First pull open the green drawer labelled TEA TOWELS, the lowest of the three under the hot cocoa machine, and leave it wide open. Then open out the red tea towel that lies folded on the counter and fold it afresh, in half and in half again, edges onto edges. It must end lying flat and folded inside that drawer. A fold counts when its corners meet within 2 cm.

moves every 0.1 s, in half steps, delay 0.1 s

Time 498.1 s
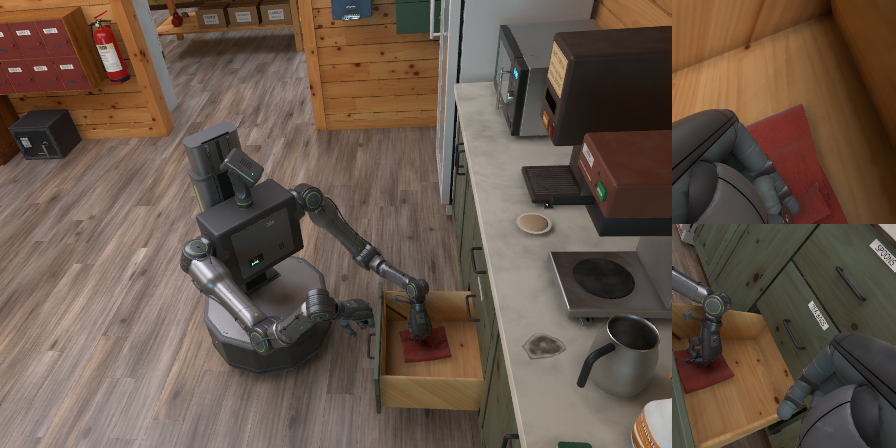C539 R486822513512599497582492557017t518531648i518580649m508552589r488548578l475547571e409830519 L538947599483596522481475595000t525448595i520443648m507448588r488452579l473454571e495897679

L492498534513502504500
L494498532513502504500
L495498529513502502500
L495498529515502501500
L495498527515502501500
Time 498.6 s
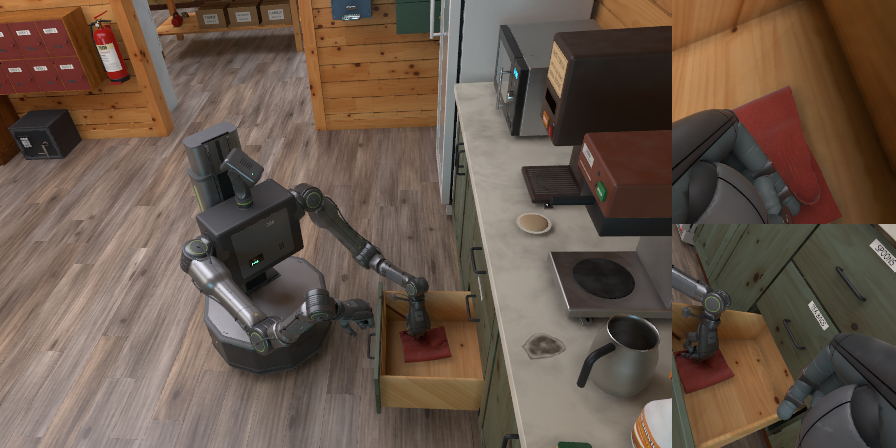C539 R486822513512599497582492557017t518531648i518580649m508552589r488548578l475547571e409830519 L537947606481593530482466593000t525448595i520443648m507448588r488452579l473454571e495897680

L497498527515502501500
L497498525514502499500
L499498525512500500500
L497494525512500500500
L498480523510500498500
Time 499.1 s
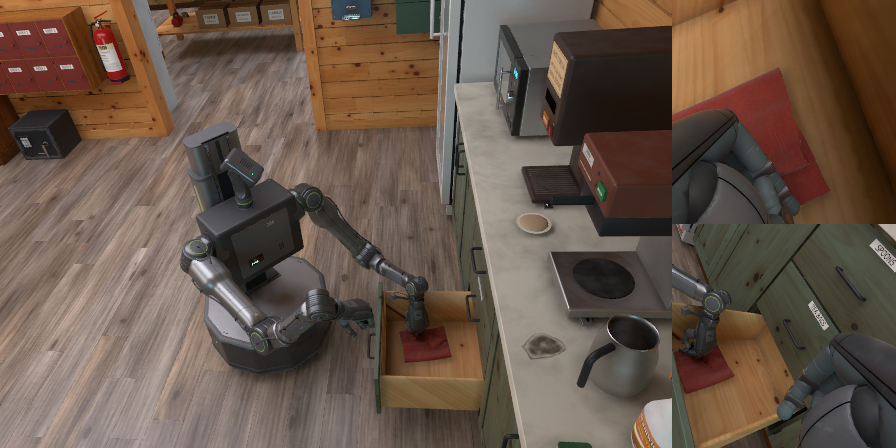C539 R486822513512599497582492557017t518531648i518580649m508552589r488548578l475547571e409830519 L536947611481590538483458589000t525448595i520443648m507448588r488452579l473454571e495897681

L499462516507502495500
L507448505501506494500
L517440495498512492500
L526440485495516493500
L527444481495518495500
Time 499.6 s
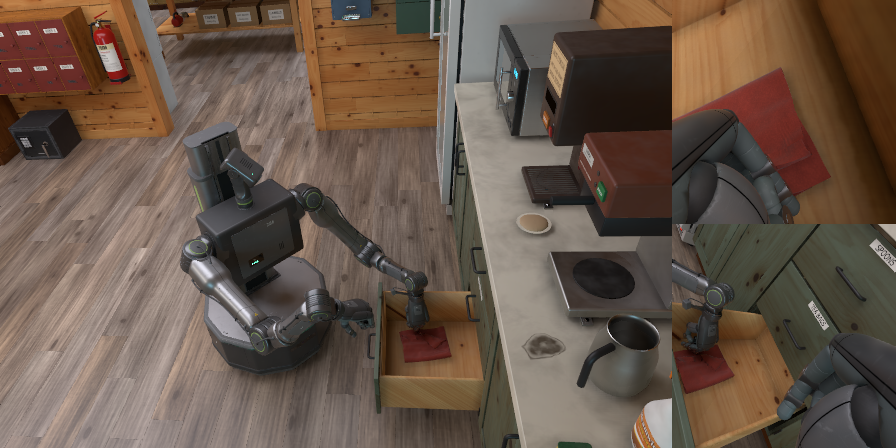C539 R486822513512599497582492557017t518531648i518580649m508552589r488548578l475547571e409830519 L538939612487590540486458590000t525448595i520443648m507448588r488452579l473454571e498895681

L522460486
hold
hold
hold
hold
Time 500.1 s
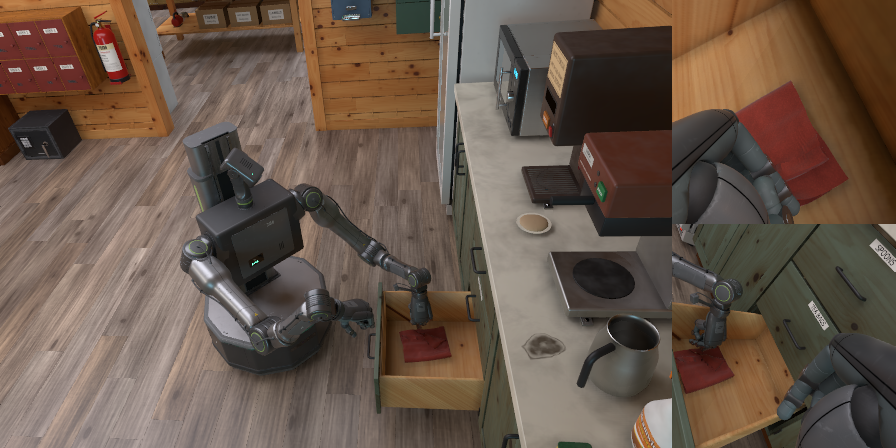C539 R486822513512599497582492557017t518531648i518580649m508552589r488548578l475547571e409830519 L541934610490591540490459591000t525448595i520443648m507448588r488452579l473454571e501892680

L508502480496506499500
L519506460490510500500
L529512437485516499500
L535514428482518499500
L536514424482518499500
L538514421480518500500
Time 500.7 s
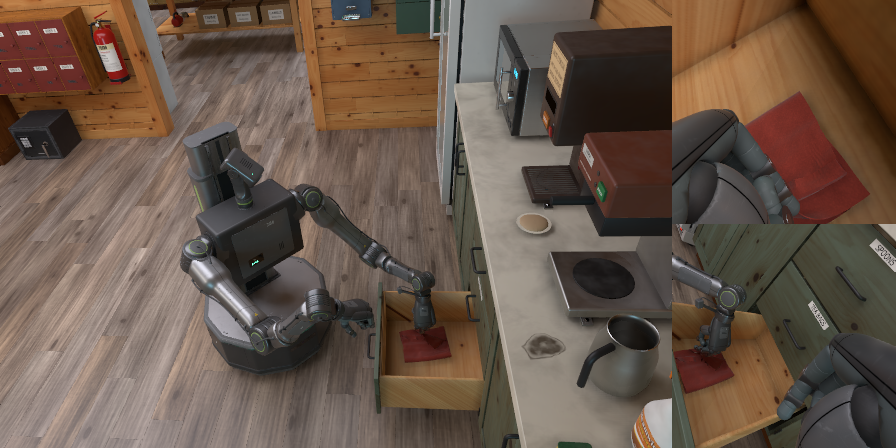C539 R486822513512599497582492556017t518531648i518580649m508552589r488548578l475547571e409830519 L545936603492593535496465593000t525448595i520443648m507448588r488452579l473454571e503891674

L538514421479518498500
L536516424479518498500
L531522437483516497500
L522528455487512498500
L514534475
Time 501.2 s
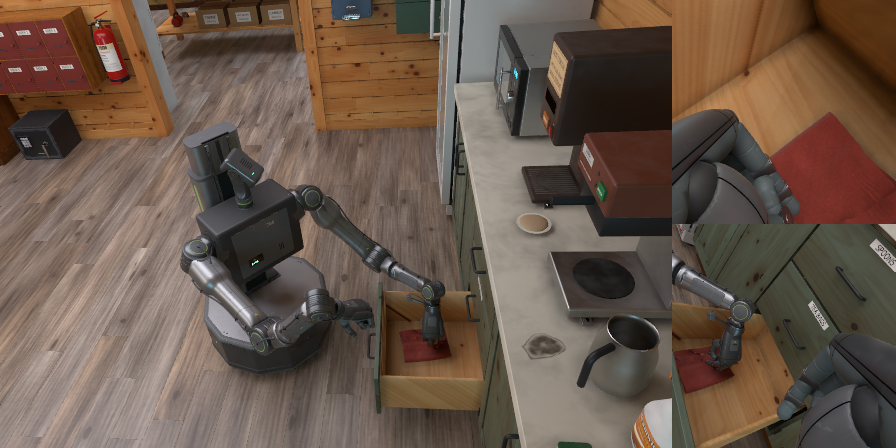C539 R486822513512599497582492557017t518531648i518580649m508552589r488548578l475547571e409830519 L552940588496597524508476597000t525448595i520443648m507448588r488452579l473454571e507886663

L508536490
L508532500
L514526508
L519516513
L526506517502500500500
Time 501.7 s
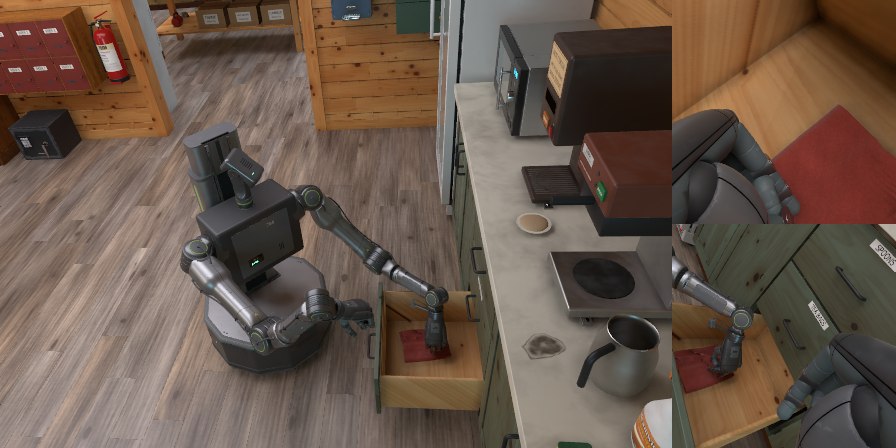C539 R486822513512599497582492557017t518531648i518580649m508552589r488548578l475547571e409830519 L555947585496598521511479597000t525448595i520443648m507448588r488452579l473454571e507885659

L528500521
L529496523504500497500
L529496523504500497500
L527496523506500497500
L525498526506500499500
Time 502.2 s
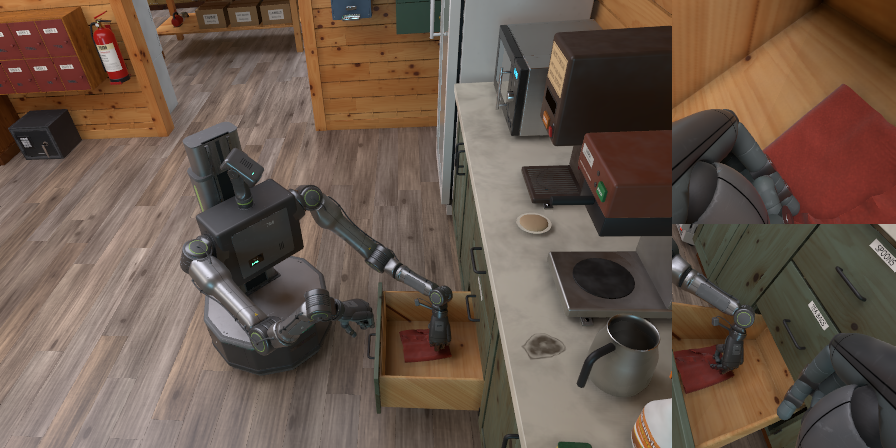C539 R486822513512599497582492557017t518531648i518580649m508552589r488548578l475547571e409830519 L561948589497597523511478597000t525448595i520443648m507448588r488452579l473454571e510883660

L524498528506500499500
L524496528506500499500
L524496528506500499500
L522496528508500498500
L520496529508500498500
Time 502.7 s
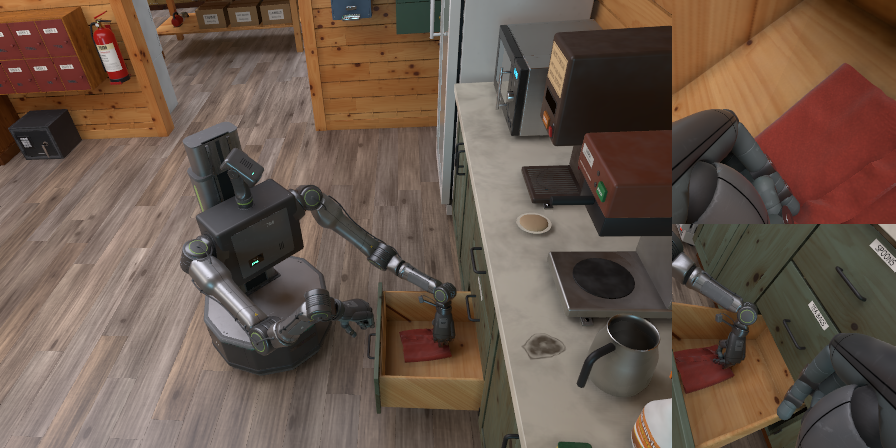C539 R486822513512599497582492557017t518531648i518580649m508552589r488548578l475547571e409830519 L566948594497596527511474596000t525448595i520443648m507448588r488452579l473454571e513880661

L518496529510500498500
L516496530510500498500
L512496520
L507496513
hold
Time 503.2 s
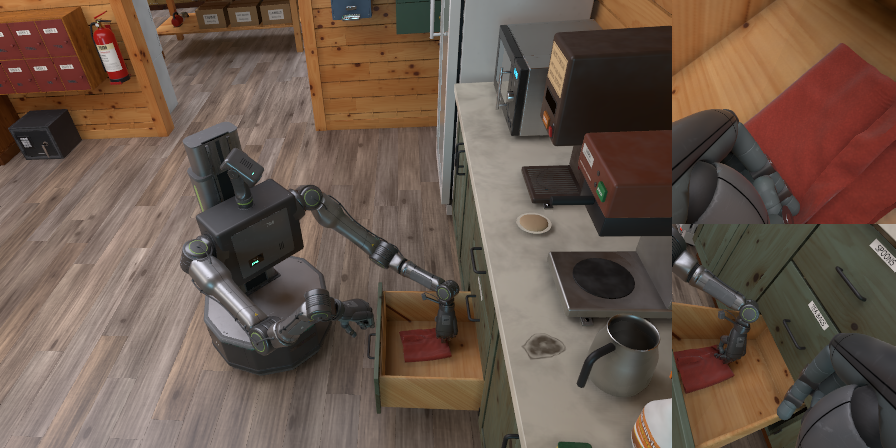C539 R486822513512599497582492557017t518531648i518580649m508552589r488548578l475547571e409830519 L569948600498595532510468594000t525448595i520443648m507448588r488452579l473454571e514879661

hold
hold
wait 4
L499498506504502499500
L500498512508502500500
L503498518512502500500
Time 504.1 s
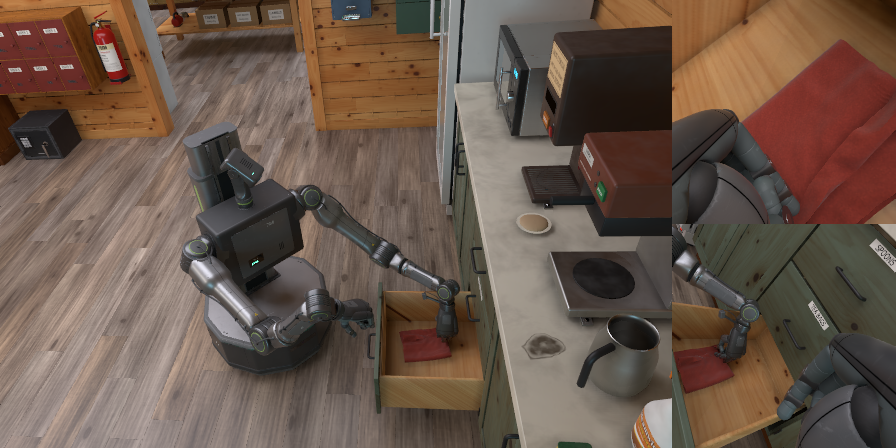C539 R486822513512599497582492557017t518531648i518580649m508552589r488548578l475547571e409830519 L569948601498594533511467594000t525448595i520443648m507448588r488452579l473454571e514879661

L504496520512500500500
L504498522514500497500
L503498524514500497500
L502498522514500497500
L502498522512500498500
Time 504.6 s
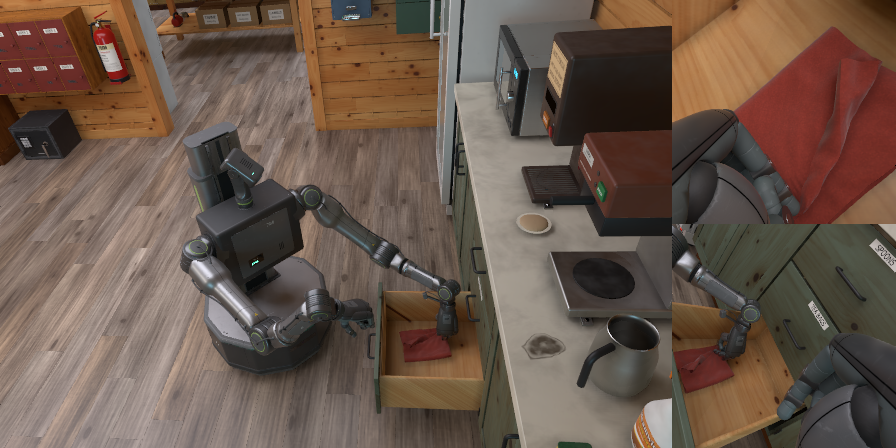C539 R486822513512599497582492557017t518531648i518580649m508552589r488548578l475547571e409830519 L570948605499591541511459591000t525448595i520443648m507448588r488452579l473454571e515878660

L502498520512500500500
L501498518512502498500
L501498518514502499500
L499496516514502497500
L501496516514500497500
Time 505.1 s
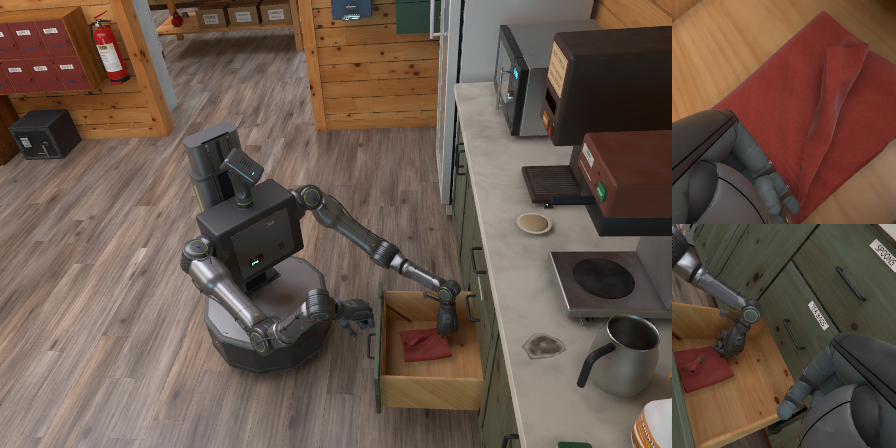C539 R486822513512599497582492557017t518531648i518580649m508552589r488548578l475547571e409830519 L570948609500588547511453588000t525448595i520443648m507448588r488452579l473454571e515878659

L501496516512500498500
L501498516512500498500
L499498516512500500500
L499494516514500499500
L499488515514502499500
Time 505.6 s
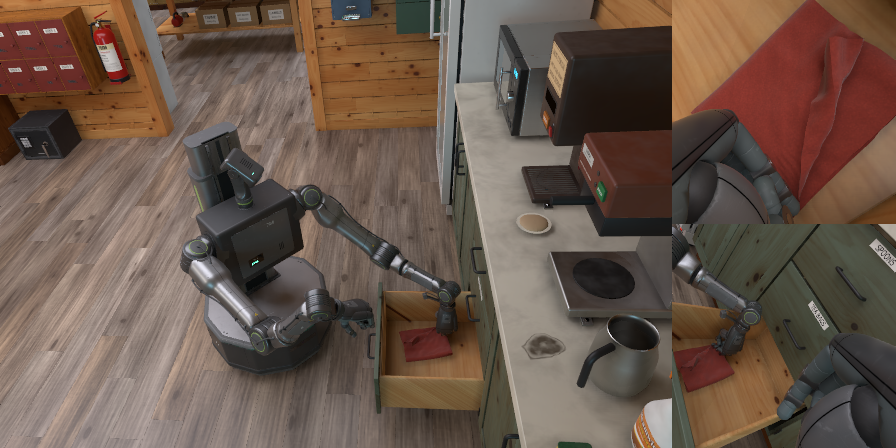C539 R486822513512599497582492557017t518531648i518580649m508552589r488548578l475547571e409830519 L571948612501583555511445583000t525448595i520443648m507448588r488452579l473454571e515877658

L498474513512502498500
L497460505508500498500
L489452496498496498500
L479450486488494500500
L468454480478492502500
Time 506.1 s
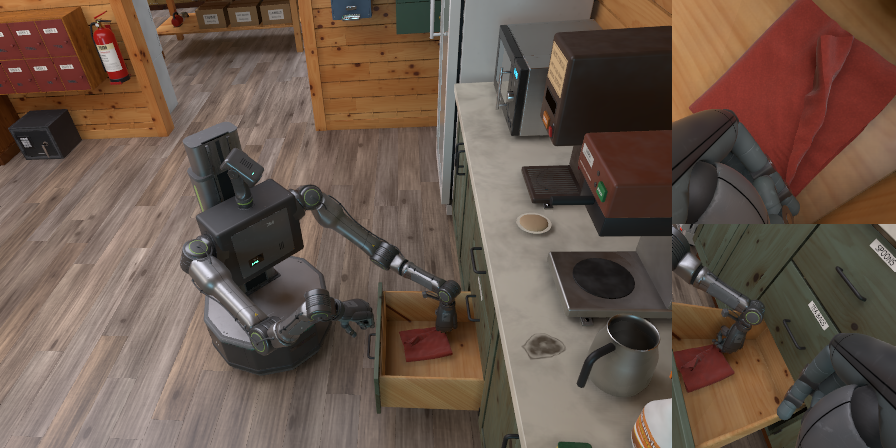C539 R486822513512599497582492557017t518531648i518580649m508552589r488548578l475547571e409830519 L570942614501581559510441580000t525448595i520443648m507448588r488452579l473454571e515878659

L463458475474490503500
L463464477474490503500
L467468478478490502500
L477478486
L486486492492496502500
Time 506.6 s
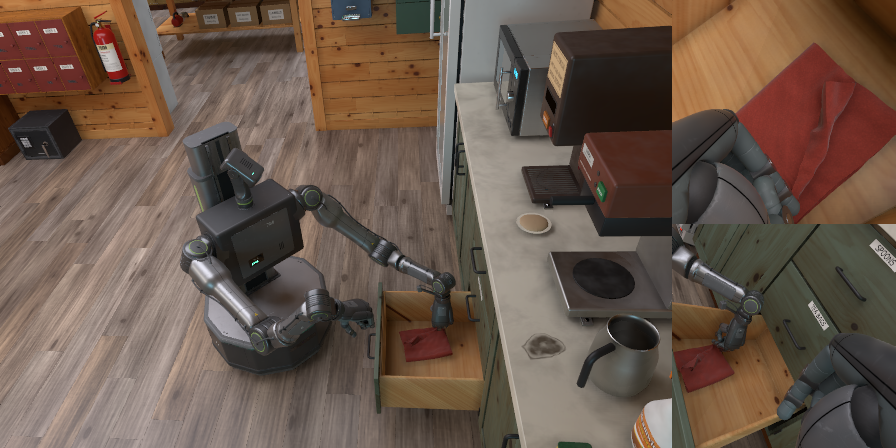C539 R486822513512599497582492557017t518531648i518580649m508552589r488548578l475547571e409830519 L564936609498588547506453588000t525448595i520443648m507448588r488452579l473454571e513881667

hold
hold
hold
L493500487494494499500
L489504476488488500500
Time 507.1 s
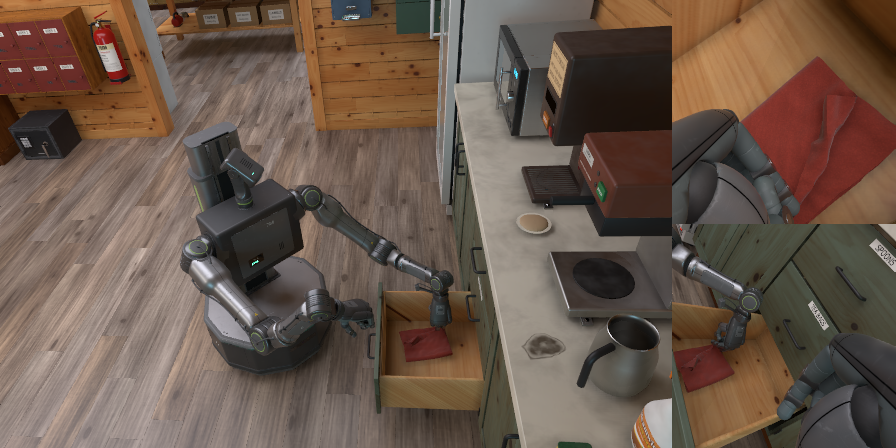C539 R486822513512599497582492557017t518531648i518580649m508552589r488548578l475547571e409830519 L562935608496590544504457590000t525448595i520443648m507448588r488452579l473454571e513881668

L483510463482484499500
L479512455479480498500
L476514452479478498500
L475514452477478498500
L475516452477478498500
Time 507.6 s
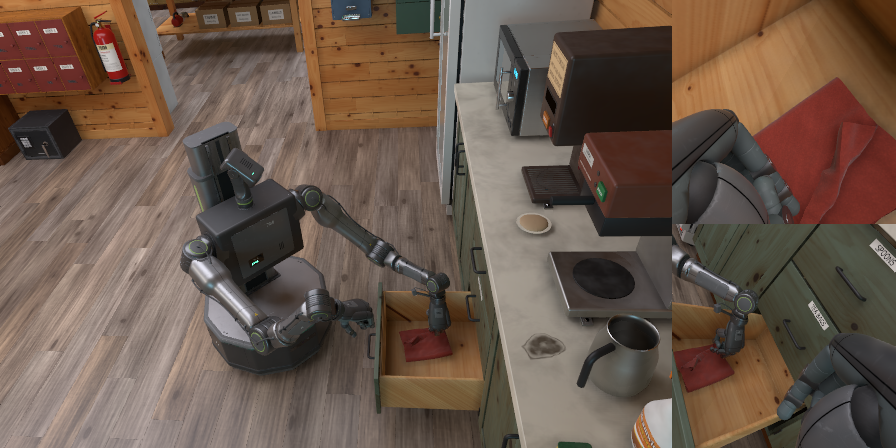C539 R486822513512599497582492557017t518531648i518580649m508552589r488548578l475547571e409830519 L559937600493594533494467594000t525448595i520443648m507448588r488452579l473454571e510884669

L477516454477480498500
L481522463481484497500
L485528474487488498500
L490536488
L493538497
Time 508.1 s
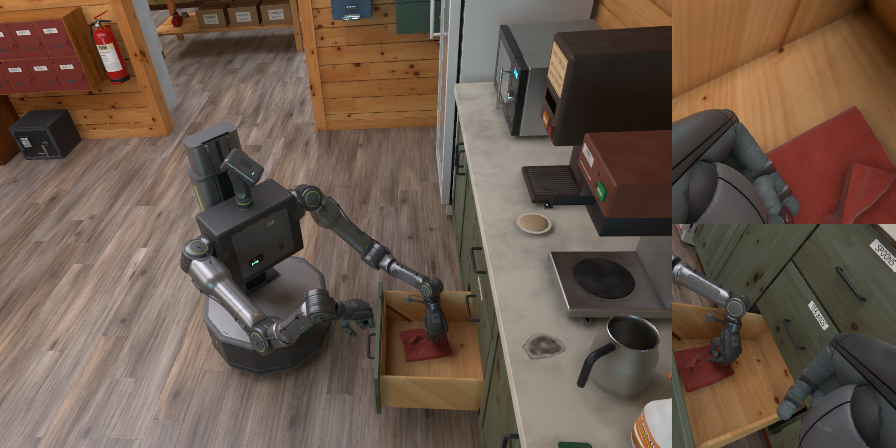C539 R486822513512599497582492557017t518531648i518580649m508552589r488548578l475547571e409830519 L555943591491598520482479596000t525448595i520443648m507448588r488452579l473454571e505889670

L493532505
L490524512500500500500
L486514521502500502500
L483506526505500503500
L479500528505500503500
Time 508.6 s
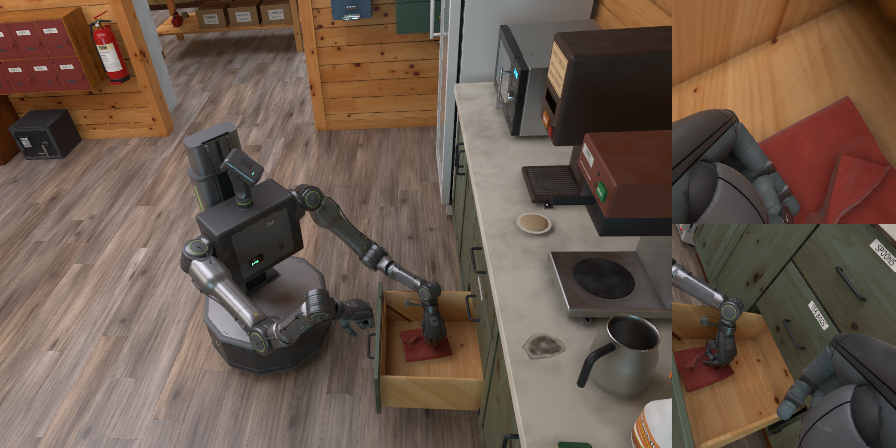C539 R486822513512599497582492557017t518531648i518580649m508552589r488548578l475547571e409830519 L553948594490597520482478596000t525448595i520443648m507448588r488452579l473454571e502891672

L479496528505500503500
L477496527505500503500
L476496525507502505500
L476496525507502505500
L476498525507502505500
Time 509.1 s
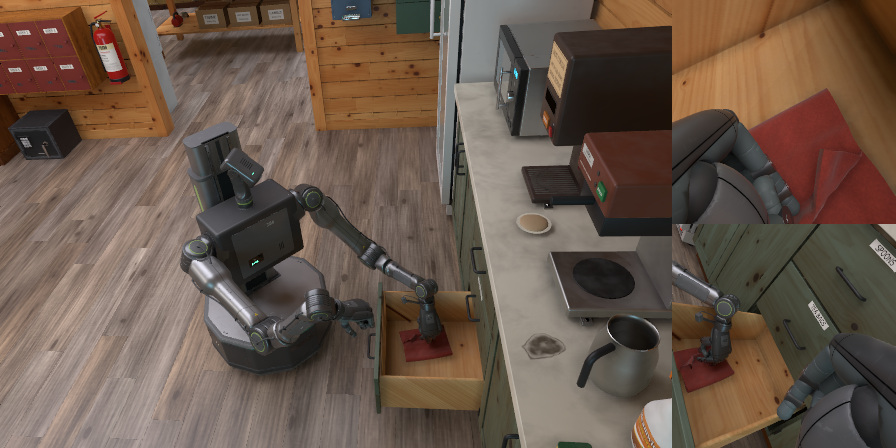C539 R486822513512599497582492557017t518531648i518580649m508552589r488548578l475547571e409830519 L549948599488596523483475595000t525448595i520443648m507448588r488452579l473454571e501892675

L474496525507500505500
L474496521507500505500
L471496520507500505500
L472496515507500505500
L478498512
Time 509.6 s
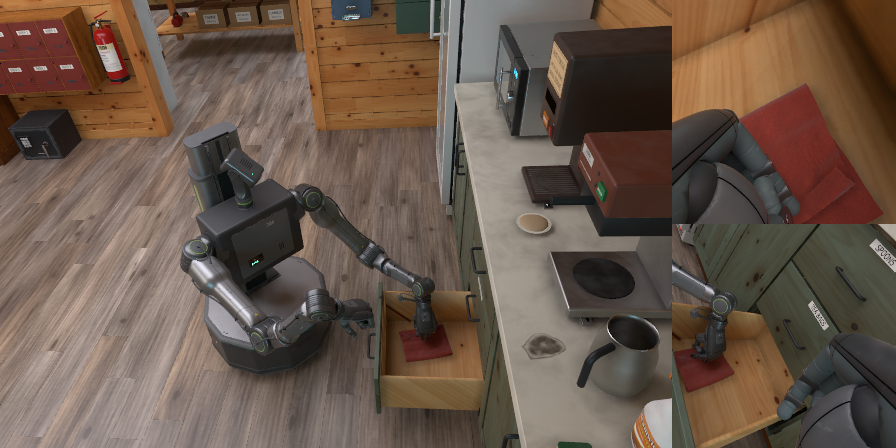C539 R486822513512599497582492557017t518531648i518580649m508552589r488548578l475547571e409830519 L544947603485595528484470594000t525448595i520443648m507448588r488452579l473454571e499894678

hold
hold
hold
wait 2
L496496509504502501500
L491494518506502501500
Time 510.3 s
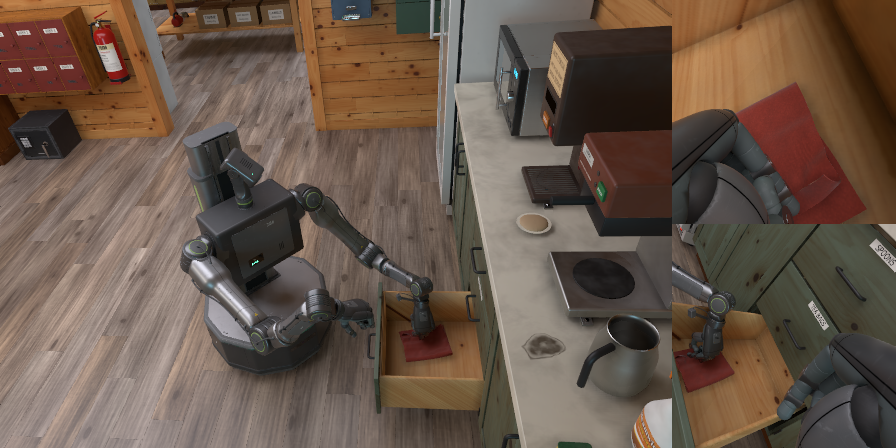C539 R486822513512599497582492557017t518531648i518580649m508552589r488548578l475547571e409830519 L542947605484594530484468593000t525448595i520443648m507448588r488452579l473454571e498895679

L490482522
L489470518506500499500
L491458506502500498500
L490454490497500496500
L490460467491498496500
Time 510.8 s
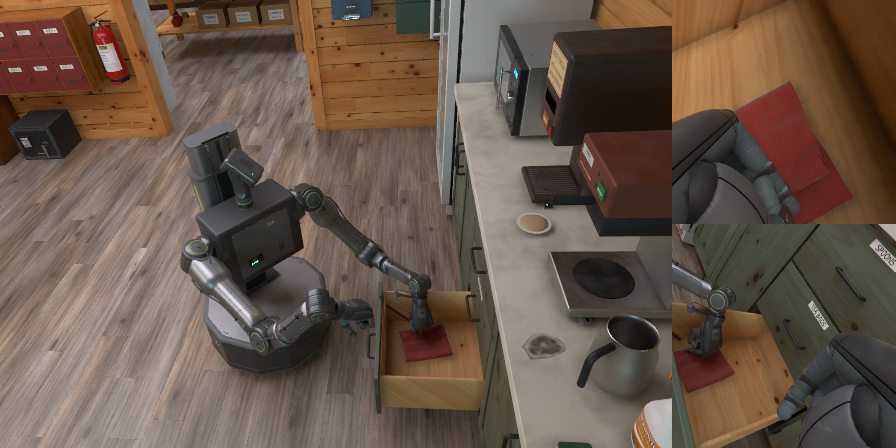C539 R486822513512599497582492557017t518531648i518580649m508552589r488548578l475547571e409830519 L540942607485593532485466593000t525448595i520443648m507448588r488452579l473454571e498894681

L488468445485498495500
L488476435483498495500
L488482439485498497500
L492488457489500498500
hold
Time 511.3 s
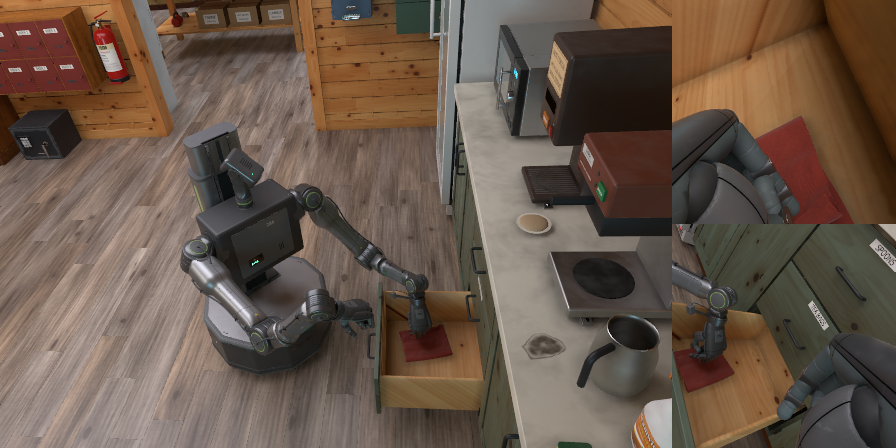C539 R486822513512599497582492557017t518531648i518580649m508552589r488548578l475547571e409830519 L538938596487596523483475595000t525448595i520443648m507448588r488452579l473454571e497895676

hold
hold
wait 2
L524498508502496500500
L552500515504492499500
L582500523508486498500
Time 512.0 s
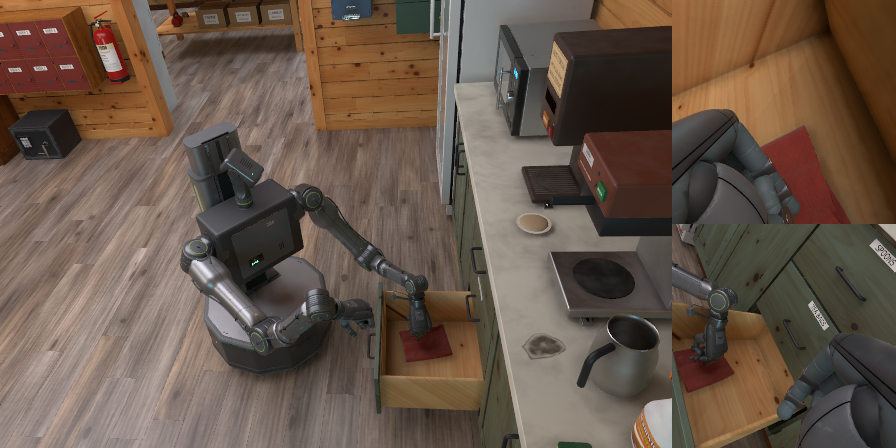C539 R486822513512599497582492557017t518531648i518580649m508552589r488548578l475547571e409830519 L539938595487597523482475595000t525448595i520443648m507448588r488452579l473454571e498894676

L599500526510484500500
L607500528510484500500
L610500530510484498500
L605502529510484498500
L597506526509484496500
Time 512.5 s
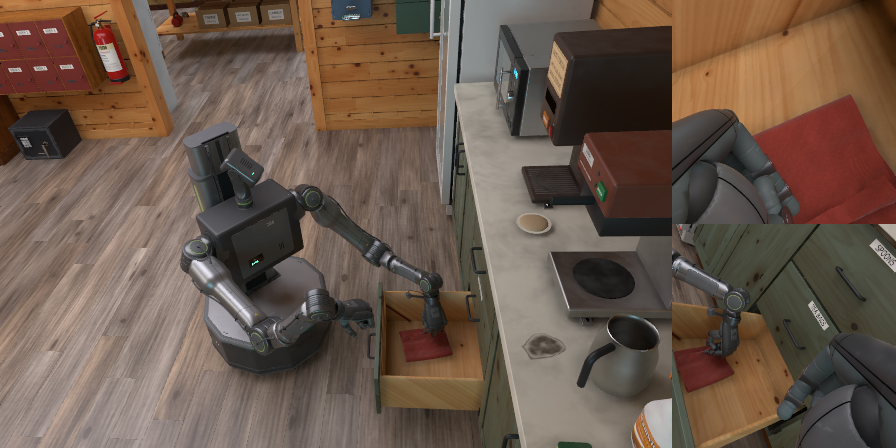C539 R486822513512599497582492557017t518531648i518580649m508552589r488548578l475547571e409830519 L558939601484595527473469591000t525448595i520443648m507448588r488452579l473454571e509885673

L571518521508490498500
L543530514506494499500
L518538507506498499500
L501542506
L489532508504500499500
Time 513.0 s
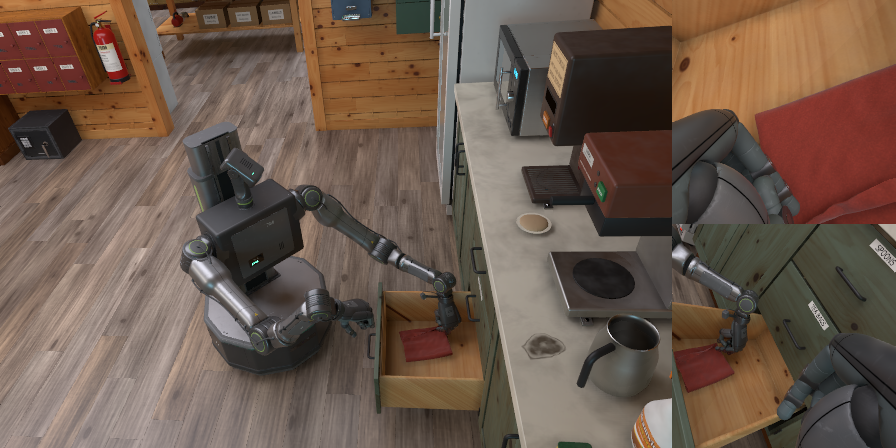C539 R486822513512599497582492557017t518531648i518580649m508552589r488548578l475547571e409830519 L569944604482593531468465588000t525448595i520443648m507448588r488452579l473454571e513882669

L478518512504500501500
L470508516506500501500
L464502515
L461500509
L458498504500500500500
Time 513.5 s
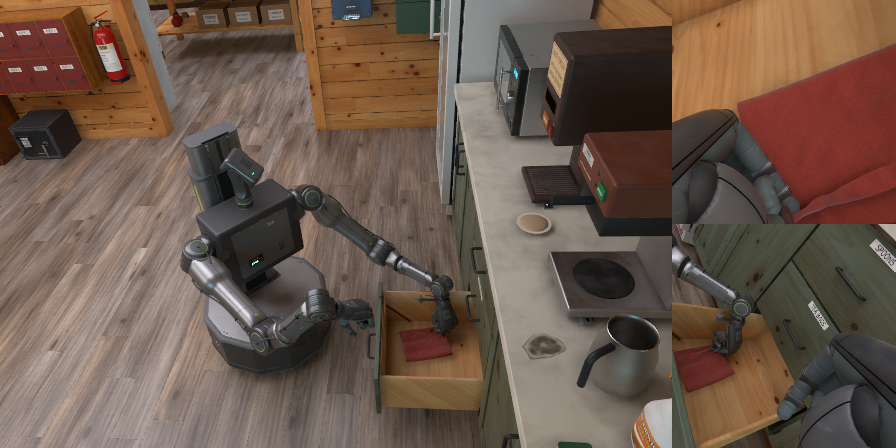C539 R486822513512599497582492557017t518531648i518580649m508552589r488548578l475547571e409830519 L565948607482592534468462587000t525448595i520443648m507448588r488452579l473454571e510885672

L455498500498500500500
L453498501
L453496499496500501500
L455496498
L455496496496500501500
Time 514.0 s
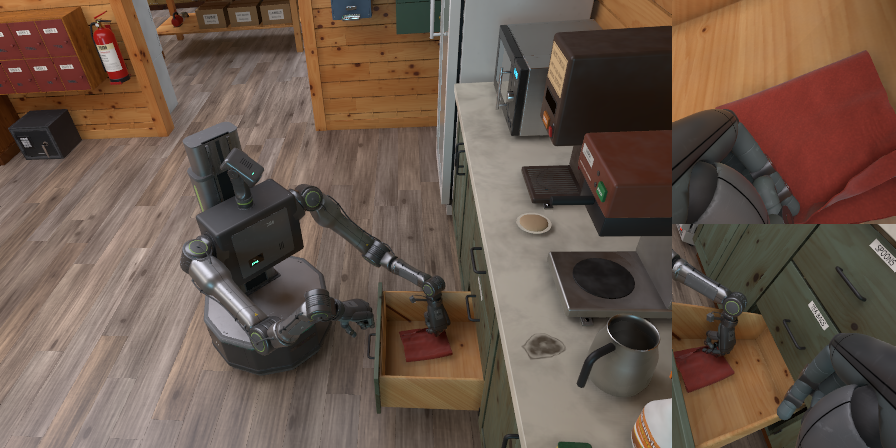C539 R486822513512599497582492557017t518531648i518580649m508552589r488548578l475547571e409830519 L557948607482593533468463587000t525448595i520443648m507448588r488452579l473454571e505890676

L459498498
L469498498
L482498499498500502500
hold
hold
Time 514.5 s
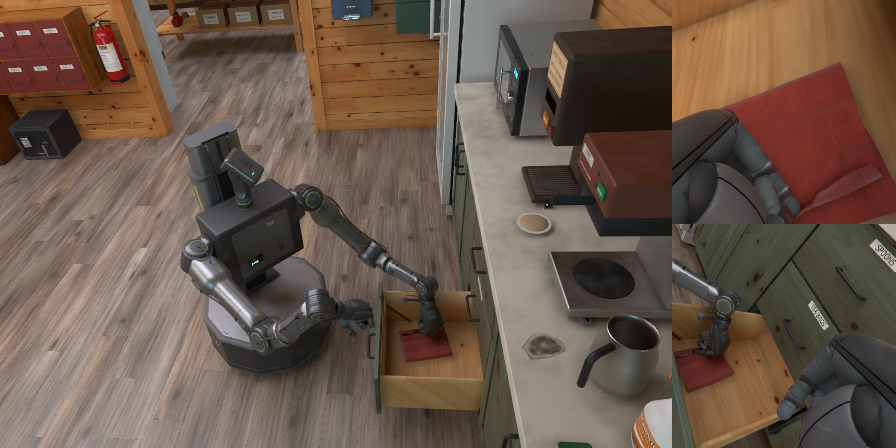C539 R486822513512599497582492557017t518531648i518580649m508552589r488548578l475547571e409830519 L550948606481593531468464588000t525448595i520443648m507448588r488452579l473454571e501892678

hold
hold
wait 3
L491498506502500500500
L482498512504500501500
L472498513505500503500
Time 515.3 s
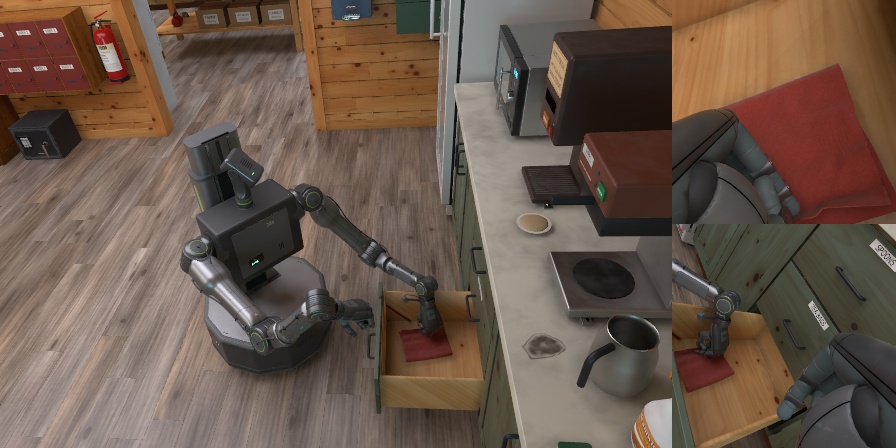C539 R486822513512599497582492557017t518531648i518580649m508552589r488548578l475547571e409830519 L549948607480593532468464588000t525448595i520443648m507448588r488452579l473454571e501892678

L465496511505500503500
L463496507503500506500
L460496502501500506500
L457498500499502506500
L456498496
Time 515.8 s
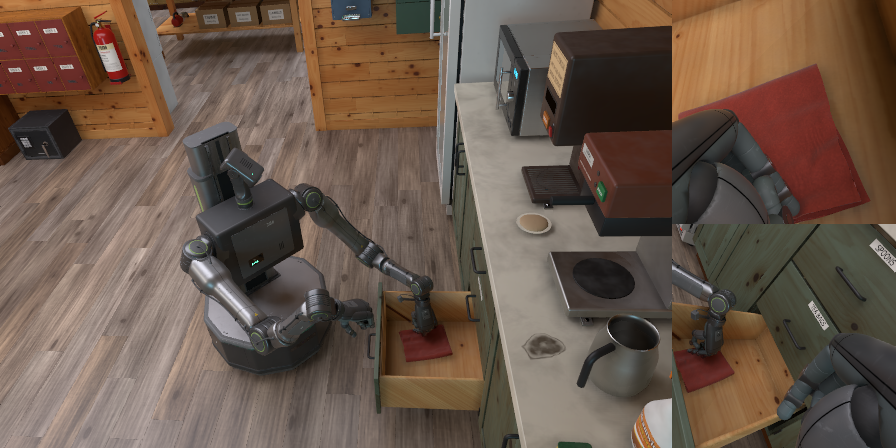C539 R486822513512599497582492557017t518531648i518580649m508552589r488548578l475547571e409830519 L542947608478592533470461587000t525448595i520443648m507448588r488452579l473454571e498895680

L456498496499506504500
L459496498499508506500
L466496504501510506500
L476496511503510506500
L483498516505510505500
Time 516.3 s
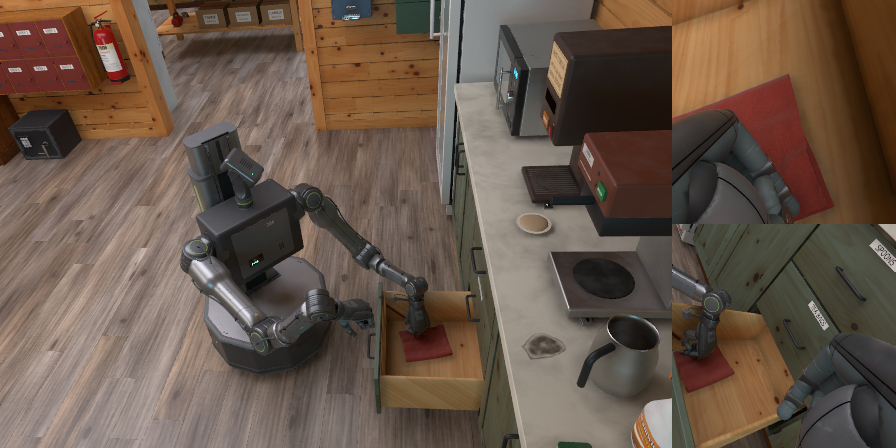C539 R486822513512599497582492557017t518531648i518580649m508552589r488548578l475547571e409830519 L535947608476591534475460589000t525448595i520443648m507448588r488452579l473454571e494897680

L485496519507510505500
L489488518506510501500
L491476516508512498500
L498458513507512495500
L505440507509514492500
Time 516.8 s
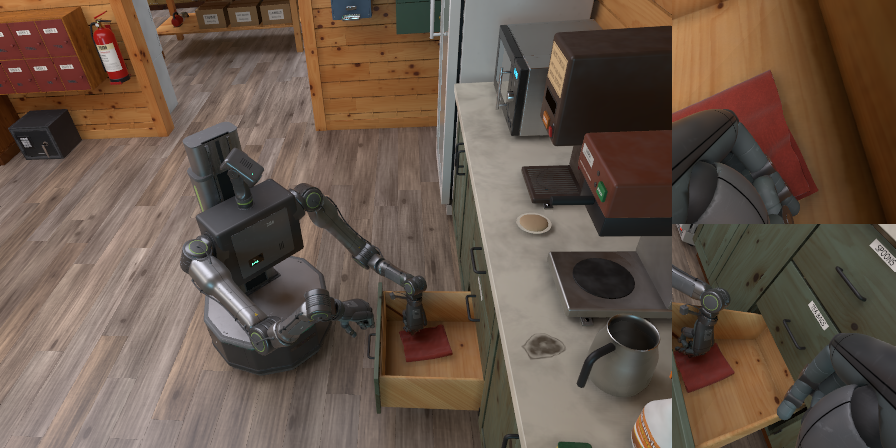C539 R486822513512599497582492557017t518531648i518580649m508552589r488548578l475547571e409830519 L533945612478589540482456588000t525448595i520443648m507448588r488452579l473454571e494897681

L519426503506516491500
L530418496506518491500
L534424496505516493500
L532434496505514495500
L522454498504510497500
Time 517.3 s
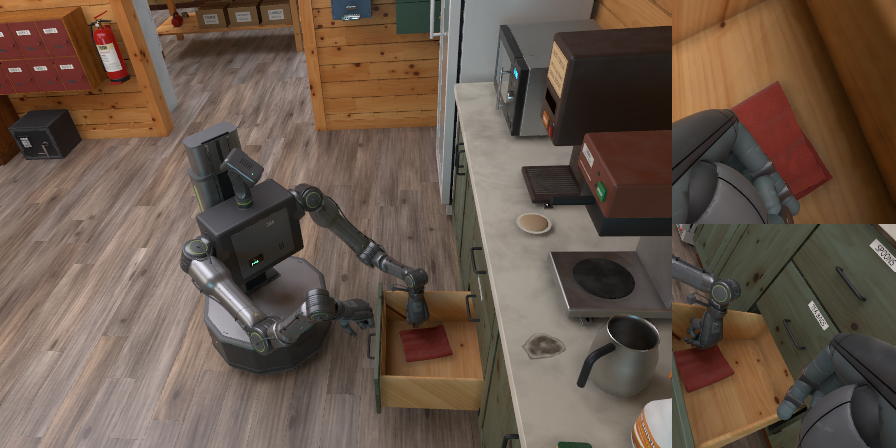C539 R486822513512599497582492557017t518531648i518580649m508552589r488548578l475547571e409830519 L538931612488589545489454588000t525448595i520443648m507448588r488452579l473454571e501892678

hold
hold
hold
hold
L489514496496496503500
L480530492493492505500
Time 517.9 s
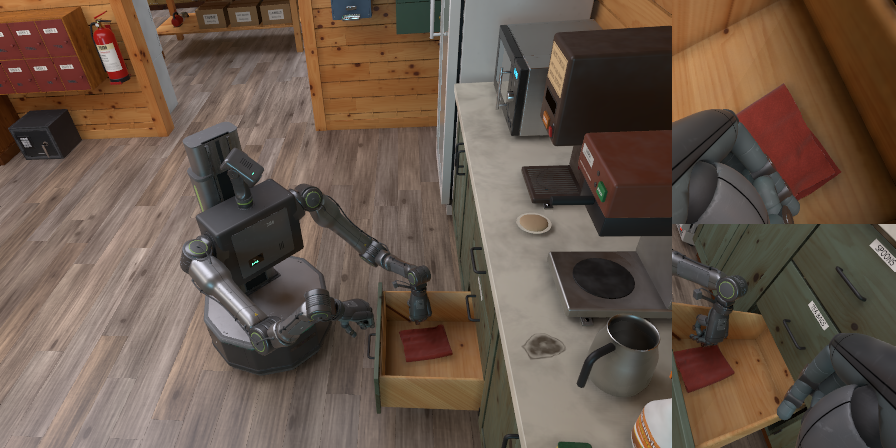C539 R486822513512599497582492557017t518531648i518580649m508552589r488548578l475547571e409830519 L540928612489588546491453588000t525448595i520443648m507448588r488452579l473454571e503891677

L469546488489488508500
L464554484487488509500
L464556482487486509500
L467556486489488508500
L473548489491490508500
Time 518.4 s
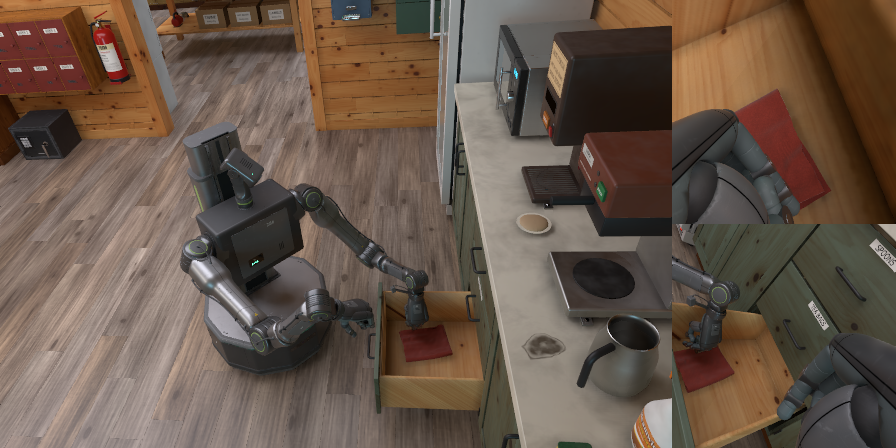C539 R486822513512599497582492557017t518531648i518580649m508552589r488548578l475547571e409830519 L534938609482590539487458590000t525448595i520443648m507448588r488452579l473454571e497895679

L482538493493494507500
L491532498
L496526499497500507500
L498526500497500507500
L500524500499500506500
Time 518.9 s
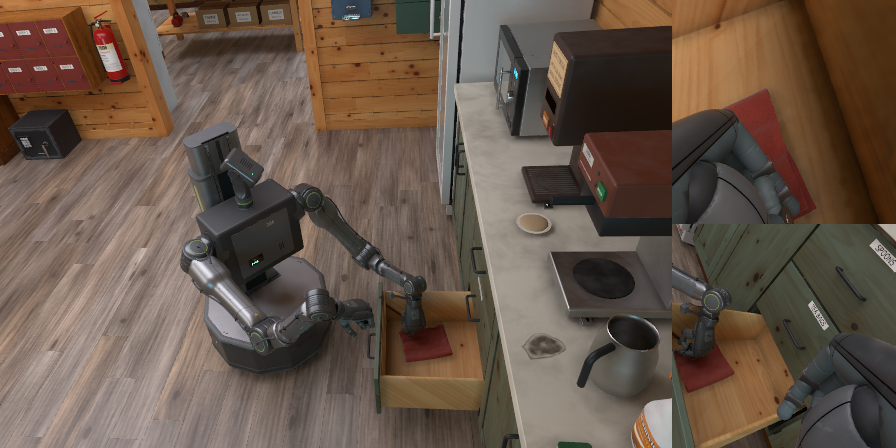C539 R486822513512599497582492557017t518531648i518580649m508552589r488548578l475547571e409830519 L531945608476590535486461591000t525448595i520443648m507448588r488452579l473454571e494897680

L500518500499500504500
L500506500
L500484500499500496500
L502466500500500490500
L524458497501502485500
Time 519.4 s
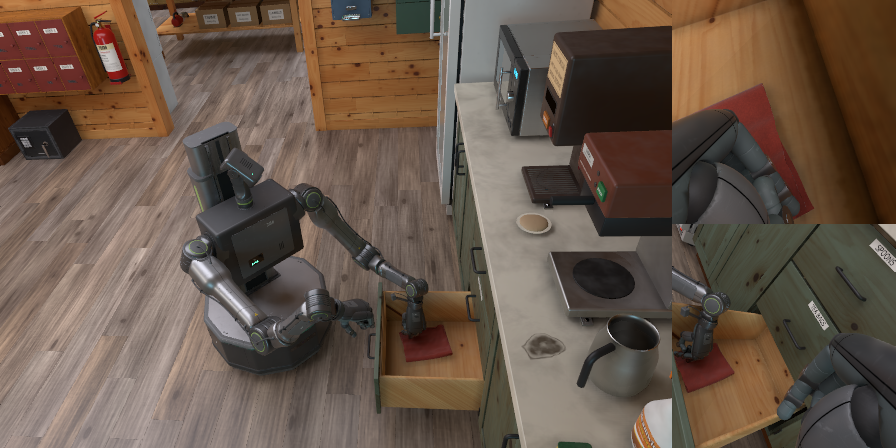C539 R486822513512599497582492557017t518531648i518580649m508552589r488548578l475547571e409830519 L531947607474590534486461591000t525448595i521443648m507448588r488452579l473454571e494897680

L548462497501506485500
L576468494499512486500
L595474494500516488500
L605480494500518488500
L609490495500518490500
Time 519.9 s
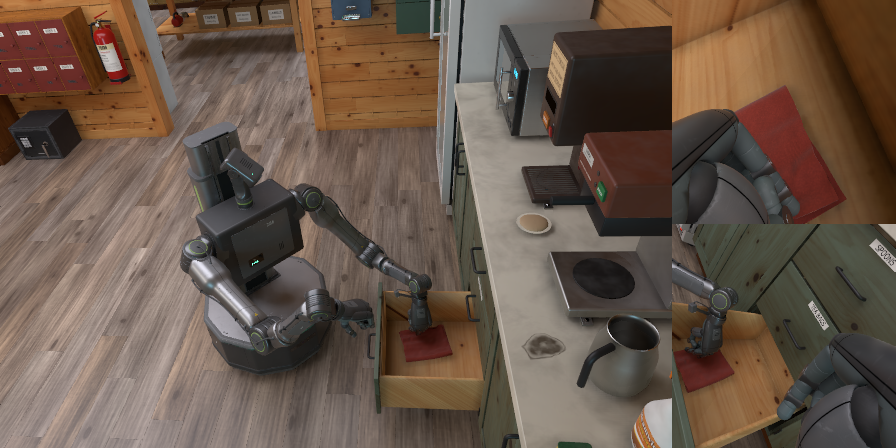C539 R486822513512599497582492557017t518531648i518580649m508552589r488548578l475547571e409830519 L543941607485592536488462592000t525448595i521443648m507448588r488452579l473454571e502891677

L609500497500518492500
L606512498503518493500
L590520501503516495500
L566528504504514497500
L540530507506510497500
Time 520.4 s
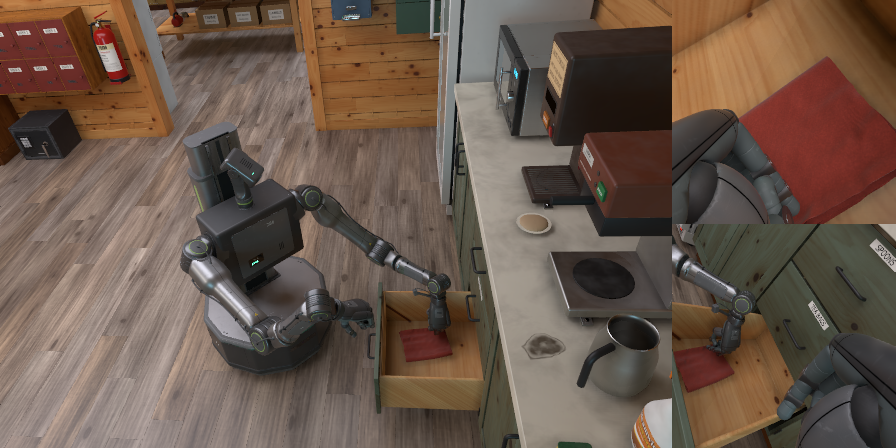C539 R486822513512599497582492557017t518531648i518580649m508552589r488548578l475547571e409830519 L563943606492592539498461592000t525448595i521443648m507448588r488452579l473454571e512882668

L518528511507506497500
L505518515510504498500
L499510518512504498500
L497502519512504500500
L496500519512504500500
